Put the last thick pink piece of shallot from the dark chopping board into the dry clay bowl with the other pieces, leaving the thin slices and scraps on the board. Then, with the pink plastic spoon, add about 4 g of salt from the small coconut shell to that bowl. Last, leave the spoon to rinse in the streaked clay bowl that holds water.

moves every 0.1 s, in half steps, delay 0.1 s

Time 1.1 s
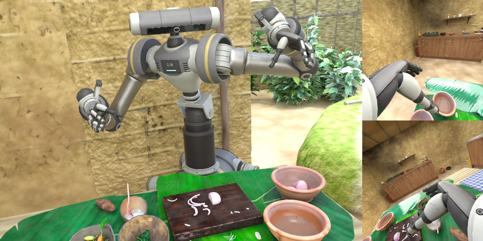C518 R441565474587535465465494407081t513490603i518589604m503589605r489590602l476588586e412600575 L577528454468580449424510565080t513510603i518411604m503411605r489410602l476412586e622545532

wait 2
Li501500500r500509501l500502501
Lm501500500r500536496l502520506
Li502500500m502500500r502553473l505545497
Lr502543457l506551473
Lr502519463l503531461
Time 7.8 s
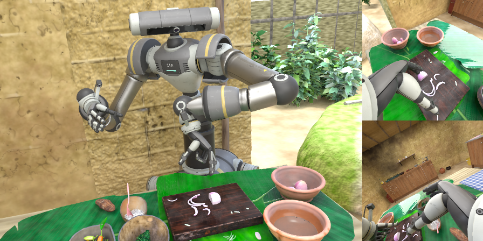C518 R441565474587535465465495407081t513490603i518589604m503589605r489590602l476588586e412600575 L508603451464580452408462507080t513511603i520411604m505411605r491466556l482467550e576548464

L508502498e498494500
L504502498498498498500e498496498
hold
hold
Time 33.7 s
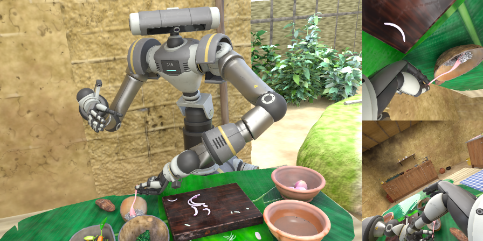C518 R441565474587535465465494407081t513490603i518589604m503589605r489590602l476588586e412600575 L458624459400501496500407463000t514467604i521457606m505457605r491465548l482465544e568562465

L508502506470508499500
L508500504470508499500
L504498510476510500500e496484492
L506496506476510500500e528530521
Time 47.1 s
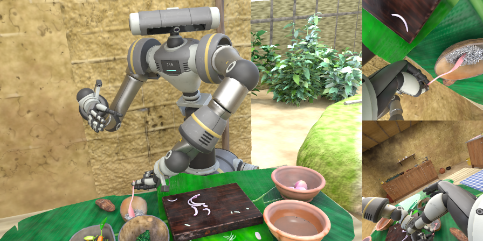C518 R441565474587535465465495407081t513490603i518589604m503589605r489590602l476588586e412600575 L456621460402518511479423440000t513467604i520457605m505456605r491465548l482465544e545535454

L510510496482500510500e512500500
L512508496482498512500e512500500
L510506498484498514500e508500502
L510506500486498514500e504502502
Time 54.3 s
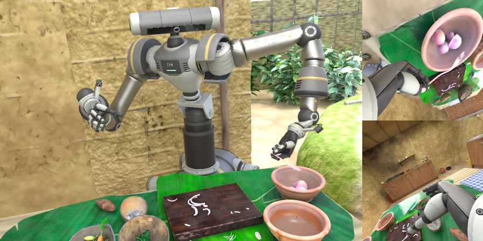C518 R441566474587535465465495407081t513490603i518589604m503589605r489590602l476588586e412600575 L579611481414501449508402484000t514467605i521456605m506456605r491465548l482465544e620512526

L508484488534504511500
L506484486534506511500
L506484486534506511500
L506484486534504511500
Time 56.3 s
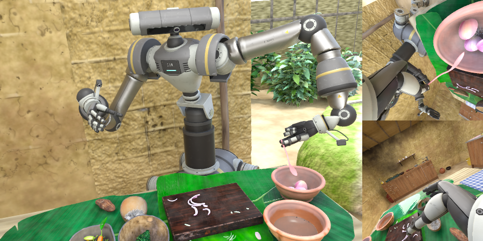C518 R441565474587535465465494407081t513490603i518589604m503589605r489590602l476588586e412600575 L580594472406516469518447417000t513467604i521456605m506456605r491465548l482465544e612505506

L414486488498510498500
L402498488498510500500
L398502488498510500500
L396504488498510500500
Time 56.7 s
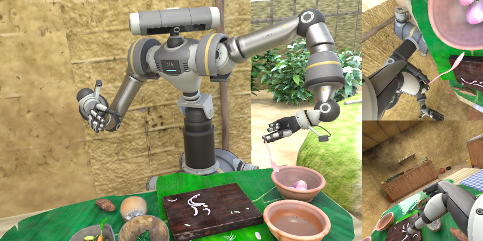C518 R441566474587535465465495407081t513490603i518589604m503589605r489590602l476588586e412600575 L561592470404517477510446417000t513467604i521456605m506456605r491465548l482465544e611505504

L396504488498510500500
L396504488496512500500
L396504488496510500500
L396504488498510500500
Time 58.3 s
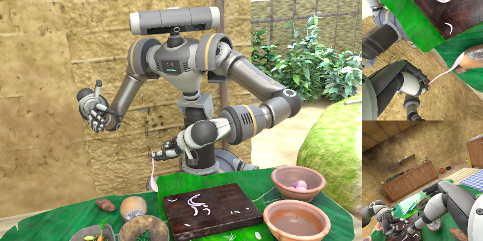C518 R441566474587535465465495407081t513490603i518589604m503589605r489590602l476588586e412600575 L469596460402516508484439422000t513467604i521456605m506456605r491465548l482465544e575567471

L458546501
L474556506502500500500
L482556506
L488542506
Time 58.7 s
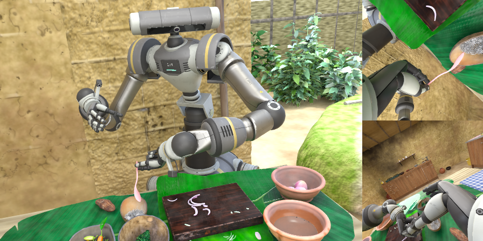C518 R441565474587535465465495407081t513490603i518589604m503589605r489590602l476588586e412600575 L459606460402517510482439423000t513467604i521456605m506456605r491465548l482465544e567574471

L494526504502500500500
hold
hold
hold
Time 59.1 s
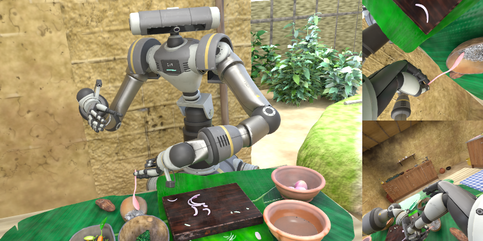C518 R441565474587535465465494407081t513490603i518589604m503589605r489590602l476588586e412600575 L458611461402516510482440422000t513467604i521456605m506456605r491465548l482465544e566576471

hold
hold
hold
hold
L500502500498498502500
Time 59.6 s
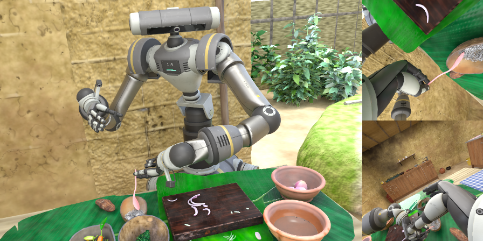C518 R441565474587535465465495407081t513490603i518589604m503589605r489590602l476588586e412600575 L458611461402516510482440422000t513467604i521456605m506456605r491465548l482465544e566575471

L500506500
L500510502498496504500
L500514504498496506500
L500516504496496508500
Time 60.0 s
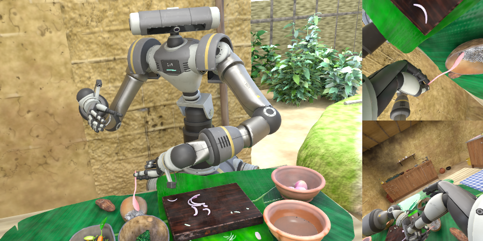C518 R441565474587535465465495407081t513490603i518589604m503589605r489590602l476588586e412600575 L458613461401513507486438423000t513467604i521456605m506456605r491465548l482465544e567577473

L500516504496494508500
L500516504496494508500
L500516502492496506500
L500516498488498502500
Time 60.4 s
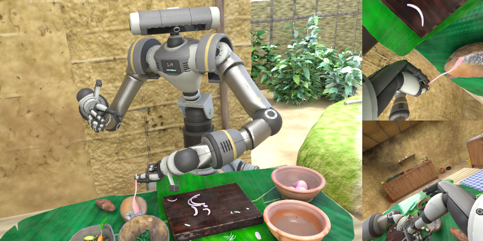C518 R441565474587535465465494407081t513490603i518589604m503589605r489590602l476588586e412600575 L458616462400508503492434425000t513467604i521457605m506456605r491465548l482465544e569579475

L502514496484498500500
L504514494482500500500
L502514494482500500500
L500514496480498500500
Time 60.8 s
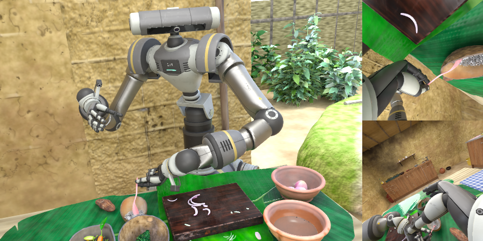C518 R441565474587535465465494407081t513490603i518589604m503589605r489590602l476588586e412600575 L459619460400509502492425434000t513467604i521456605m506456605r491465548l482465544e570579476

L500512496480496502500
L502510496482496506500
L500510498482496508500
L500508498480494508500
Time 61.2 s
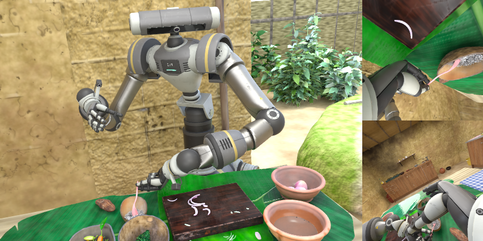C518 R441565474587535465465495407081t513490603i518589604m503589605r489590602l476588586e412600575 L459621460400505498497416446000t513467604i521456606m506456605r491465548l482465544e572579477

L500508500482492508500
L500508500484492510500
L500508498484494512500
L500506500484494512500
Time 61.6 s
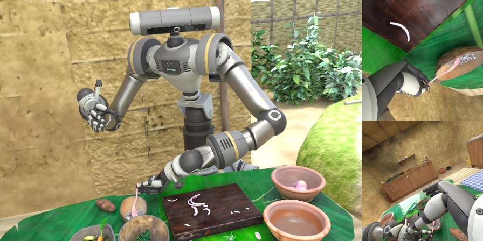C518 R441565474587535465465495407081t513490603i518589604m503589605r489590602l476588586e412600575 L459623459400497492506409458000t513467604i521456606m506456605r491465548l482465544e574581480

L498506500484494510500
L498506500482498506500e504500500
L500506500478500502500
L502504500474504500500
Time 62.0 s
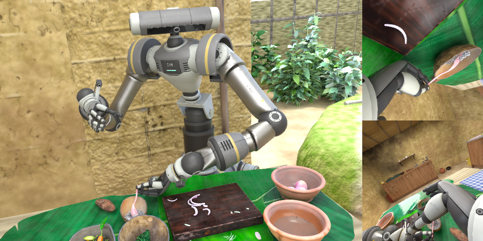C518 R441566474587535465465495407081t513490603i518589604m503589605r489590602l476588586e412600575 L458624459401492491511405472000t513467604i521456606m506456605r491465548l482465544e575581480

L504500504470508499500
L506500506468510499500
L510500504466510499500
L512496502468514499500
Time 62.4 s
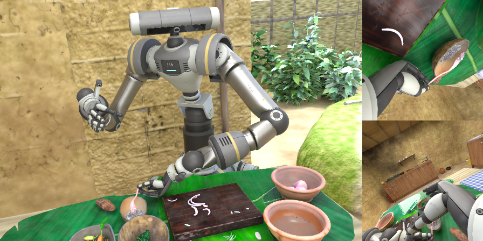C518 R441565474587534465465494407081t513490603i518589604m503589605r489590602l476588586e412600575 L459624461400491500509401495000t513467604i521456606m506456605r491465548l482465544e577581481

L516490502472516499500
L512490500480512502500
L508494500488508502500t501494498m499502499
L502496502494504500500
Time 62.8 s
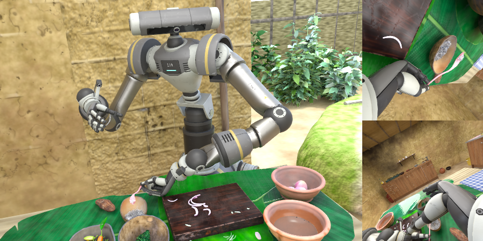C518 R441565474587535465465495407081t513490603i518589604m503589605r489590602l476588586e412600575 L462622461401491511510401510000t513467604i521456606m505456605r491465548l482465544e579578480

hold
L500500500
hold
hold
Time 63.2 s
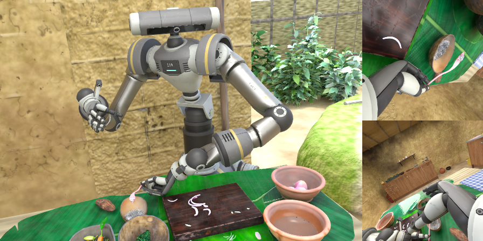C518 R441565474587535465465495407081t513490603i518589604m503589605r489590602l476588586e412600575 L462622461401492511510401511000t513467604i521456606m505456605r491465548l482465544e579578480

hold
Le502514512
Le501530528
Le499538536
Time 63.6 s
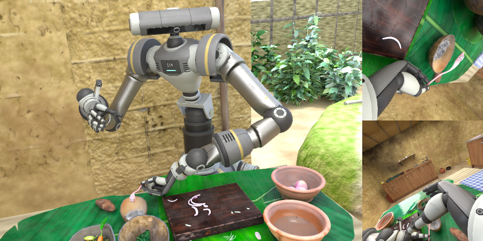C518 R441565474587535465465495407081t513490603i518589604m503589605r489590602l476588586e412600575 L462622462401492511510401511000t513467604i521456606m505456605r491465548l482465544e579581483

Le497540540
Le495542542
Le491544544
Le487544546
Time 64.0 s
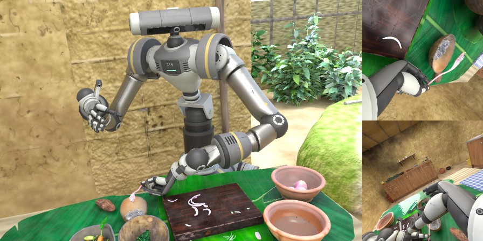C518 R441566474587535465465495407081t513490603i518589604m503589605r489590602l476588586e412600575 L462622461401492511509401511000t513467604i521456606m505456605r491465548l482465544e578590492

Le483544548
Le477544552
Le473544554
Le467542553
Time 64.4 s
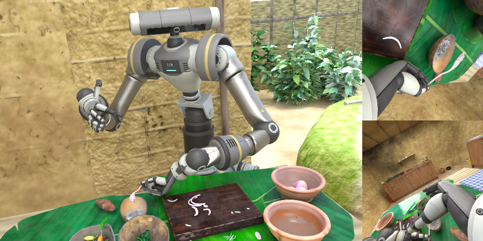C518 R441565474587535465465494407081t513490603i518589604m503589605r489590602l476588586e412600575 L462622461401492511510401511000t513467604i521456606m505456605r491465548l482465544e574600503

Le463538551
L502498500e475524536
L506498502
L520494506500498500500
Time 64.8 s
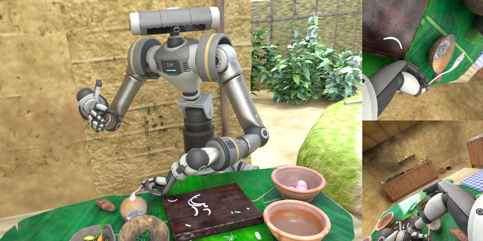C518 R441565474587535465465495407081t513490603i518589604m503589605r489590602l476588586e412600575 L463622462401492511509401511000t513467604i521456606m505456605r491465548l482465544e569605511

L538486509500494500500
L554480515500490500500t500494498i498504498
L564478519500490500500
L570478519500490500500
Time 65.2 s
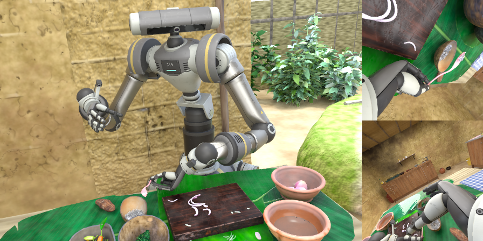C518 R441565474587534465465494407081t513490603i518589604m503589605r489590602l476588586e412600575 L474618465400492505508401511000t513467604i520457605m505456605r491465548l482465544e580602516

L572478517500490502500
L576484517500488502500e561470553
L582490515500486500500e559466559
L586494516500486500500
